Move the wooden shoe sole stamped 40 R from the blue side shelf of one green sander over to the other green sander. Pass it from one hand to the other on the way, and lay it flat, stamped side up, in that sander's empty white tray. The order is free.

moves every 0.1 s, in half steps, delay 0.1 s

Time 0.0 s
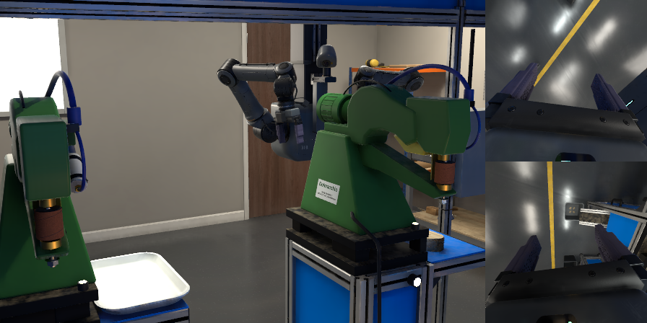C511 R548577767512599497561490421094e489511829 L633586837486598484419498558094e703523892

hold
B501498499
B504491497
B507482493
B510473490
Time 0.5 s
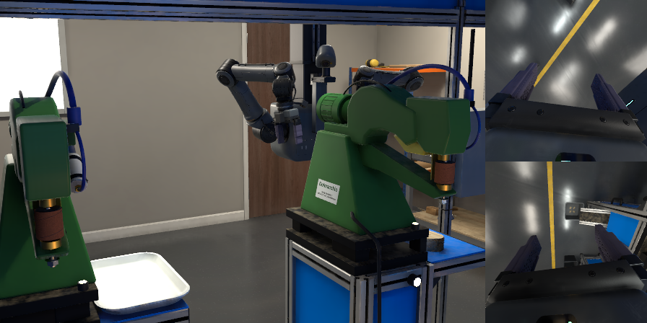C511 R545577766512599497560490421094e488511828 L631586835486598484419498559094e702523891

B514466487
B517459484
B519452481
B520446480
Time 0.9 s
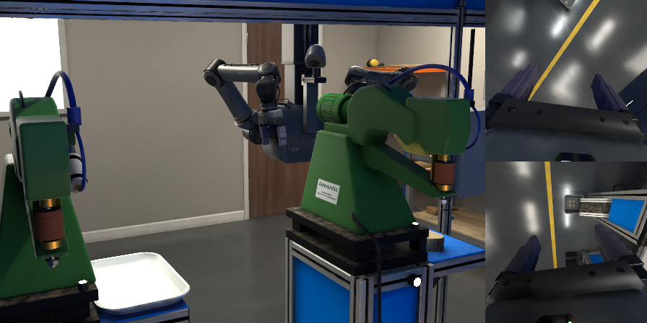C511 R528577755512599496557490418094e474511821 L616586821485598484422498562094e691523875

B522442478
B524439477
B524437476
B524437476
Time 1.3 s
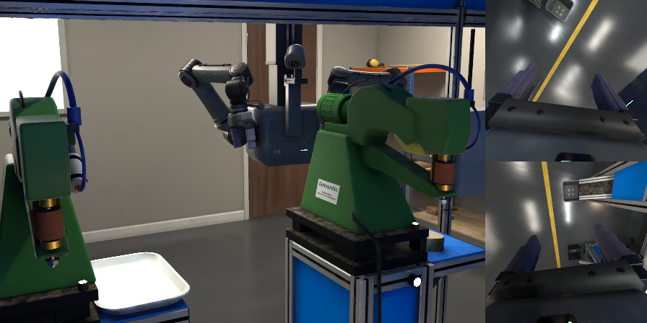C511 R498577740512599495551490415094e450511809 L591586799484598485426498567094e670523849

B524437476
B524439477
B522442478
B520447479
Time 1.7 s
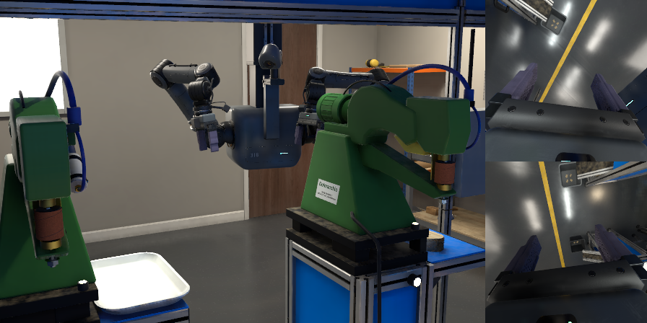C511 R465577725511599494545490411094e423511799 L562586778483598487431498572094e644523822

B519452481
B517458484
B514465487
B510473490
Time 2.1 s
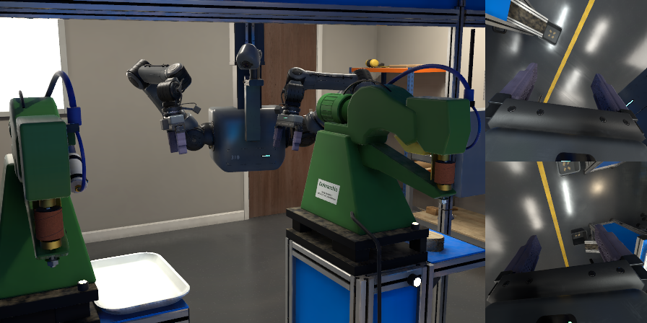C511 R440577716511599494540490409094e401511792 L540586763483598488435498576094e623523802

B507482493
B504491496
hold
hold
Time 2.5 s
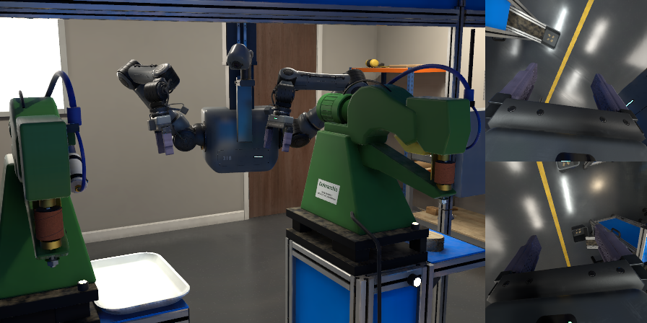C511 R432577714511599493538490408094e392511789 L532586759482598488437498577094e615523794

hold
hold
hold
R479502503498508494500 L507514481496492501500e501498504
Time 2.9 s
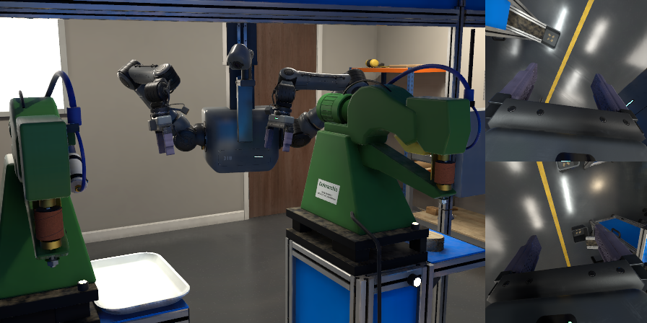C511 R432577714511599494538490408094e392511789 L533586759482598488437498577094e615523794

R454504502497518490500 L512530458491482502500e502500506
R433514502496528483500 L517544440487472503500e507510496
R422526504495536475500e417566545 L527550427483464504500e511522485
R424546507496540471500e412584552 L543552415478458505500e517530483
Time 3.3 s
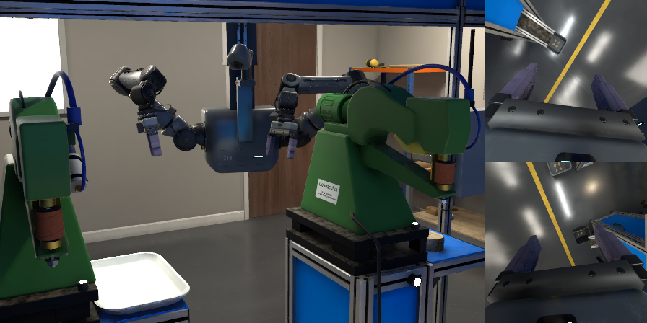C511 R423578715517598489525485404094e383517794 L535592751483597480427501569094e616524794

R438564511500538466500e410610543 L556550412477456504500e521534487
R472576508503530466500 L563540422480460504500e523532496
R503578503505522469500e438630498 L564528437483466504500
R521576500506518471500e454628487 L570522440481468503500
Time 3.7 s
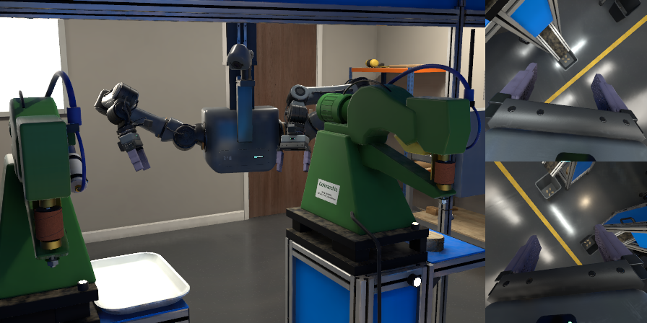C511 R410593717539590481492483402094e364540803 L548603731489591460408506540094e620531791

R554578496509510471500e471614475 L583520434481464503500
R586576492512504471500e487588464 L596518428481462503500
R603564493512498474500e499598443 L603512430481464503500
R611548497509494479500e510622426 L606504436481466503500
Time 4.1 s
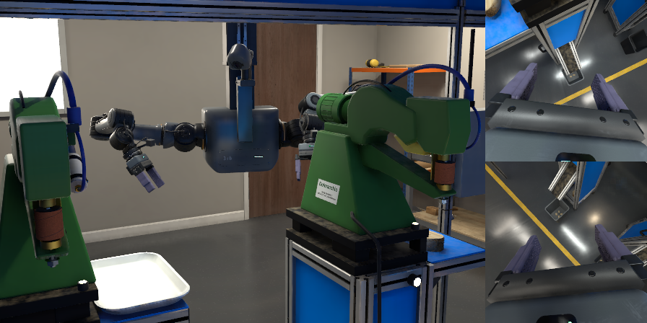C511 R424611716557580484482493402094e357565797 L566607716499585447401507513094e626538793

R619536500508490485500e528616413 L609498440481466503500
R622528503506486489500e536578419 L613494445483466504500
R624518509503482492500e540540418 L617492449484468503500
R621514518503480497500e546528421 L617492455486470502500
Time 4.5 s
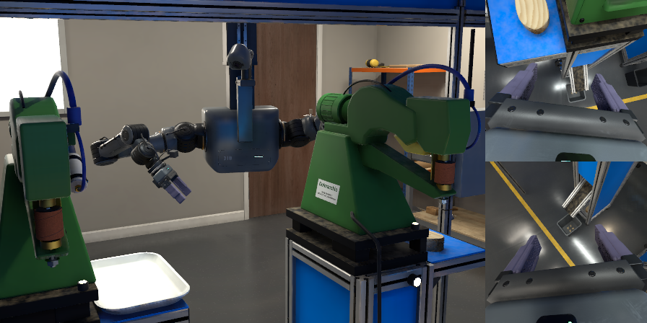C511 R450618715567574494491500400094e361588780 L590607703511578438401504487094e632545798

R619508524500480500500e548512421 L605492460486474502500
R617504529500480503500e554500422 L591492464489478502500e516530513
R601500532498480504500e554490427 L570492474491484502500e511522506
R583500532497482505500e551492440 L548494482493488501500
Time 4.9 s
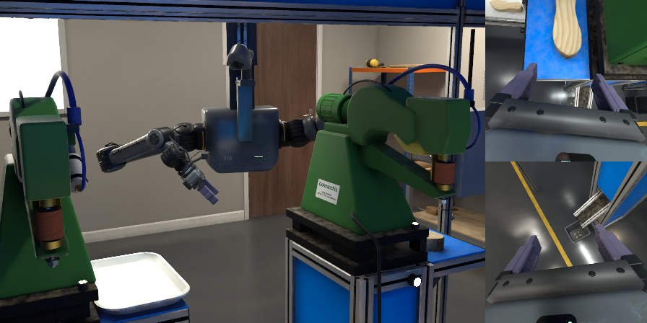C511 R476620720566575505506501400094e372591761 L612605695521572434405500469094e636551802

R562500529495486507500e543488452 L525498492
R544500523497490505500e529486470
R520498511e514488485 L500500500
R505500503
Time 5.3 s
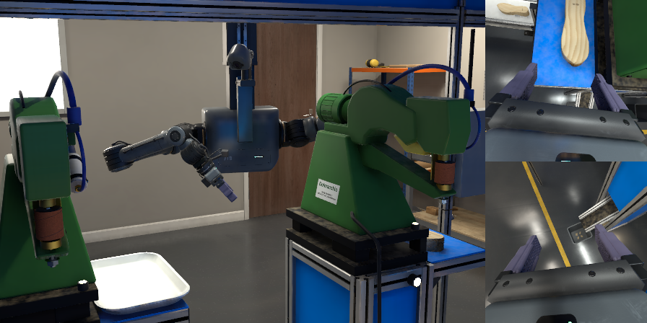C511 R489620726562578509516499401094e382588750 L616604693523571433406499466094e637552803

R500500500
hold
L500502497
L500510482499498498500
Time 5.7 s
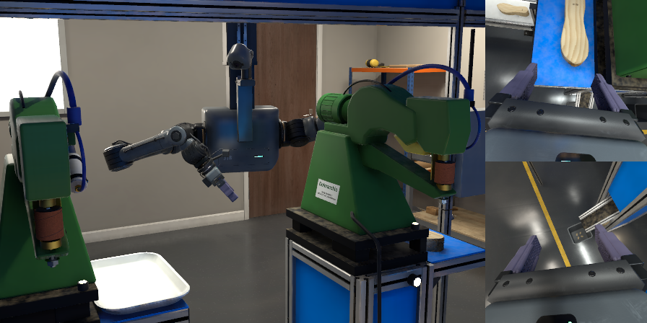C511 R489620726562578509516499401094e382588750 L616605693523571433406499466094e637552802

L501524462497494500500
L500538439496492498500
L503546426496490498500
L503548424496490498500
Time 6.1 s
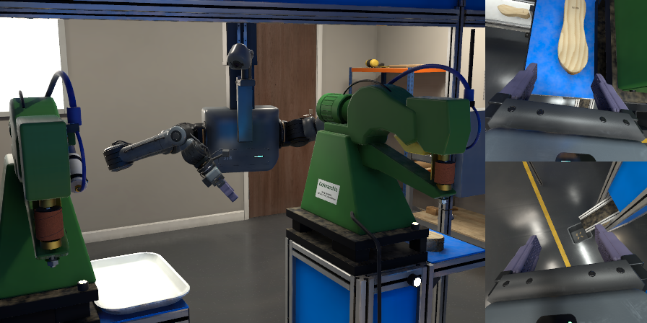C511 R489620726562578509516499401094e382588750 L616611683527569433408499462094e634552795

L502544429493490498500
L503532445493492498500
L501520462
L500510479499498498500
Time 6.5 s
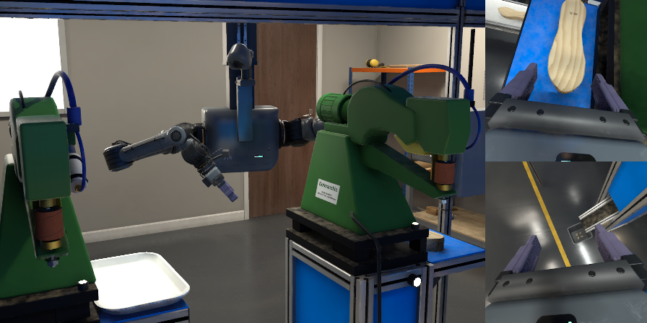C511 R489620726562578509516499401094e382588750 L617619669532567433410499455094e627556782

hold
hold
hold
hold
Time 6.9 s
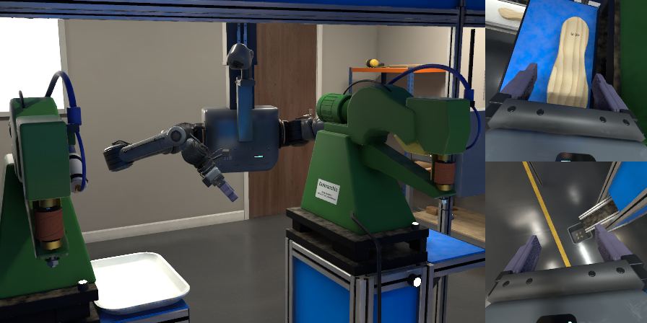C511 R489620726562578509516499401094e382588750 L617620667533566433411499455094e625556780

hold
hold
L490502516e503492510
L479504537
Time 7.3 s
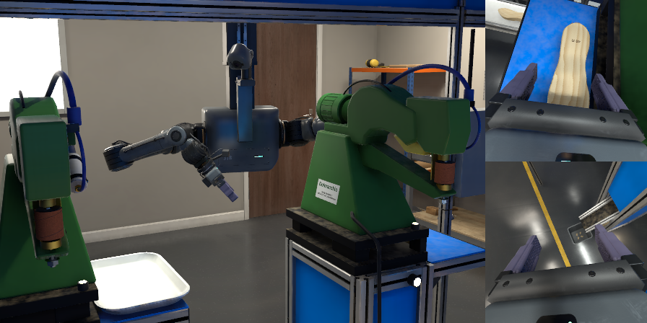C511 R489620726562578509516499401094e382588750 L617620668533566433411499455094e625556780

L469508556501502502500
L462512569
L459516575501502502500
L461522568
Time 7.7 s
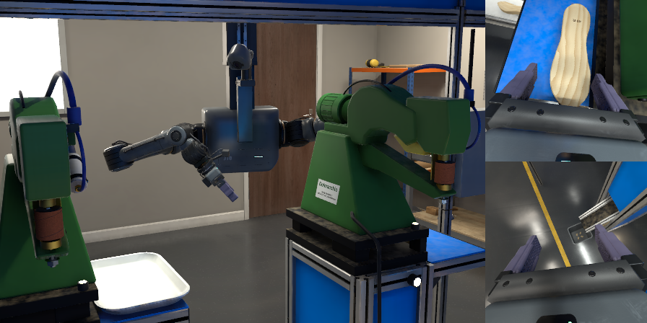C511 R489620726562578509516499401094e382588750 L610622681532567433410498456094e629555786

L471534546e508506509
R500500500 L481542521e500506497
L490542506
L494534500
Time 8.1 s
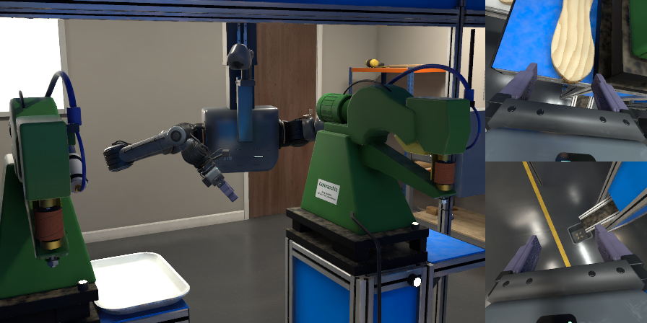C511 R489620726562578509516499401094e382588750 L604629689531567433410498456094e631557788

L500522494
L508514491500502500500
L513506491
L518500493500504500500
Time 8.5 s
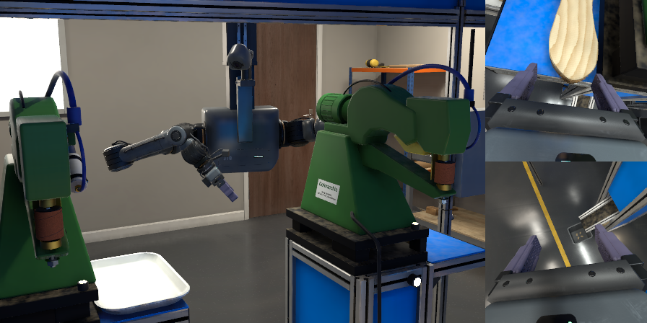C511 R489620726562578509516499401094e382588750 L605634688531567433410498457094e631559787

L520500496500506500500
L521500497500508500500
L524500500500510500500
L523500499500510500500
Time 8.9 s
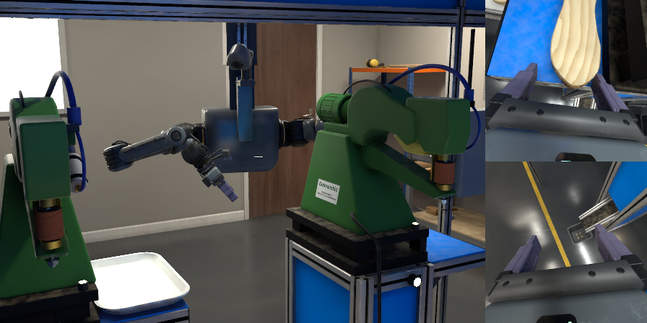C511 R489620726562578509516499401094e382588750 L609634687528567431408499462094e634561790

L520500499500508500500
L513500497
L497500497500502500500
L485500495
